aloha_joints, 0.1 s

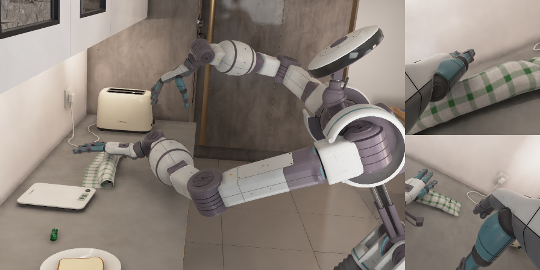R joints 151 75 -108 112 -105 75 -131, 702 -440 244, 0 -1 -100, 98 -21 0, 119, tips 22 -14 152, 30 130 154, 5 130 155. L joints 94 -1 -75 70 0 -68 88, 932 -259 0, 48 -16 -86, -87 -14 -46, 35, tips 72 -128 91, 37 -177 119, 6 -190 126. Torso joints 420. Camera 523 1632 726, 2 -96 -28, -100 -4 7
[1.637, -0.011, -1.314, 1.215, -0.004, -1.179, 1.529, 0.29, 0.072, -0.128, 0.091, 0.037, -0.177, 0.119, 0.006, -0.190, 0.126, 2.636, 1.309, -1.883, 1.947, -1.838, 1.308, -2.278, 1.00, 0.022, -0.014, 0.152, 0.030, 0.130, 0.154, 0.005, 0.130, 0.155, 0.420]

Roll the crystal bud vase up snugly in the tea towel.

[1.636, 0.004, -1.329, 1.271, -0.001, -1.223, 1.541, 0.29, 0.072, -0.128, 0.092, 0.037, -0.177, 0.119, 0.006, -0.189, 0.125, 2.635, 1.309, -1.884, 1.947, -1.839, 1.307, -2.278, 1.00, 0.022, -0.014, 0.152, 0.030, 0.130, 0.154, 0.006, 0.130, 0.155, 0.420]
